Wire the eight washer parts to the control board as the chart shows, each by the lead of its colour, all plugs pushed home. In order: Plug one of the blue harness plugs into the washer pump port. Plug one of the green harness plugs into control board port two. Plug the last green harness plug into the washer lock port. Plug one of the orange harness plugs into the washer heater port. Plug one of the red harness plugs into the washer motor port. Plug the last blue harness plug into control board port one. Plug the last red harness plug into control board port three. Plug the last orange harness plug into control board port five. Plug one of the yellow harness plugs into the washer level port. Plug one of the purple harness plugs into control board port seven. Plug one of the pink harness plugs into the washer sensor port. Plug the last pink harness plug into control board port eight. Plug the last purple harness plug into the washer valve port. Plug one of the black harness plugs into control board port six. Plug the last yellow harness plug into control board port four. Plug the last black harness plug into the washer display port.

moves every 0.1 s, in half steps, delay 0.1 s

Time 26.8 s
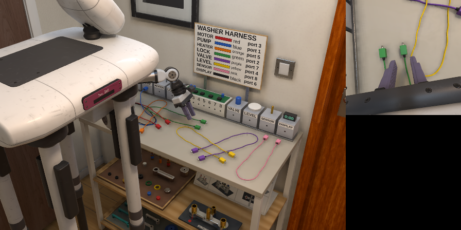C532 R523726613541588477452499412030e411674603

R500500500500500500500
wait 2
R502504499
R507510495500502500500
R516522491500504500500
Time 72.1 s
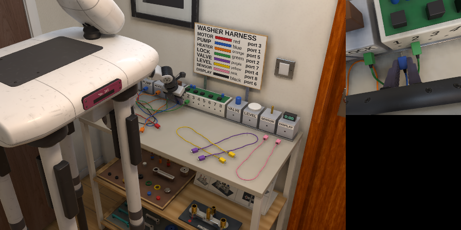C532 R508729659528587540582500443017e412649603

R506500508
R506498508
R504498509
R505498511
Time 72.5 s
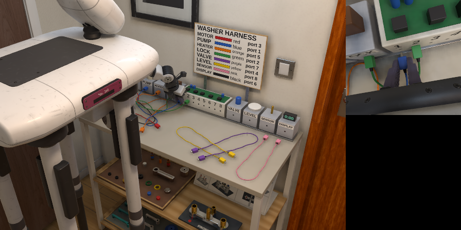C532 R509729661528587540582499443017e413649604

R507500510
R508500509
R508500509
R508498512502500499500
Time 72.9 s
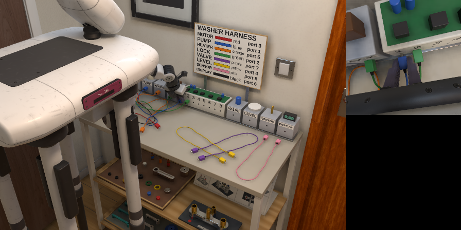C532 R510729663528587540582500443017e415649605

R508500512
R509500513
R510500515
R511500516
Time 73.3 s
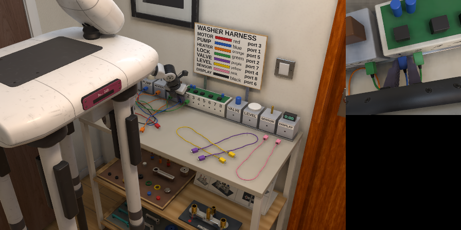C532 R511729664528587540582500443017e416650605

hold
hold
R505500507
R503500501503500498514
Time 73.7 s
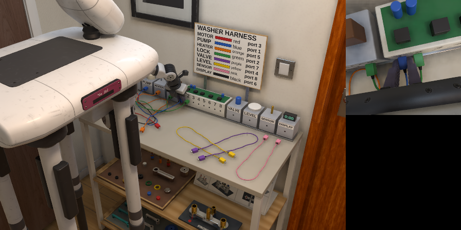C532 R511729664528587540582500443017e416650605

R502500499503500498507
hold
hold
hold
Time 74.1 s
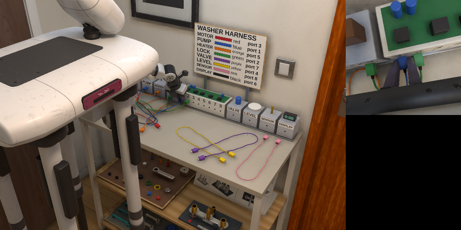C532 R511729664528587541582500443017e416650605

hold
hold
R500500500
R500498500
R498494497
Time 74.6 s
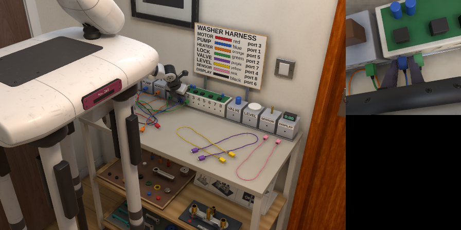C532 R511729664529587541582500443023e416650605

R495486493
R491474487500502500500
R485464481500506500506
R478462471500518500500
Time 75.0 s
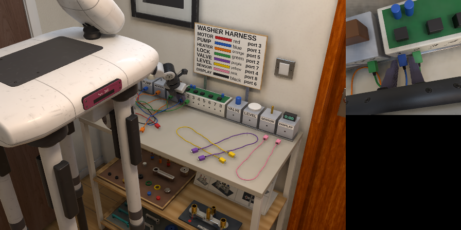C532 R510724662529587540581500441024e413647603

R472466463500532500500
R465480456498552501500
R461490454498568501500
R459498451498578501500
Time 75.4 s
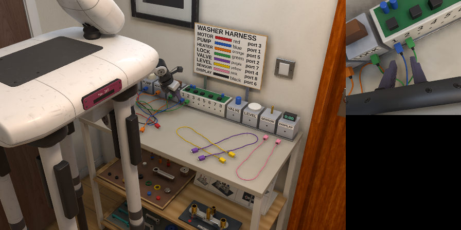C532 R503719653540587528558500418029e401645597

R459500448498582501500
R458504446498584501500
R458504446498584501500
R455504446498584501500
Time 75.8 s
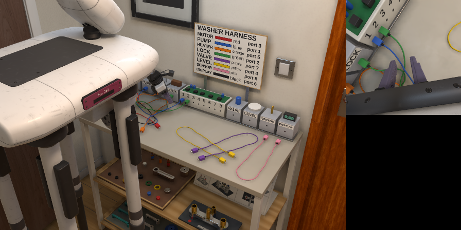C532 R495719642548588502504500400029e391655591

R455502446498584501500
R455502446500584500500
R458504446498582501500
R458510446498578501500
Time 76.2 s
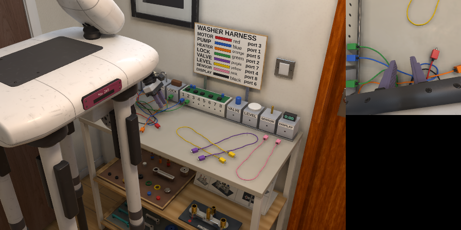C532 R485720630542588476448501414029e389661590

R459514448499572503500
R463520453499558503500
R469524463499542503500
R477524474498526501500
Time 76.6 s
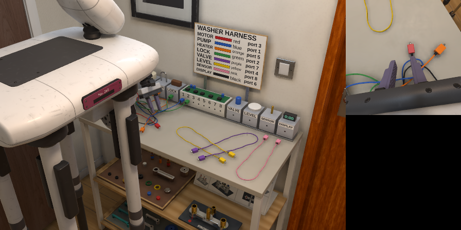C532 R478723621527588461418500443029e390664590

R485518486500514500500
R493510493
hold
hold
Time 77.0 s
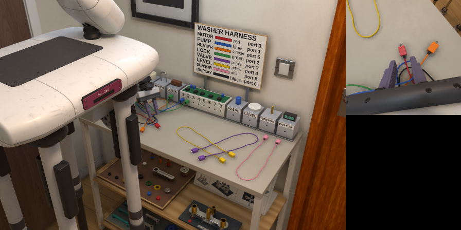C532 R476726619525588460415500448029e389665589

hold
R502506496
R504512492500498500500
R509524484500494500500
R512534482500492500500
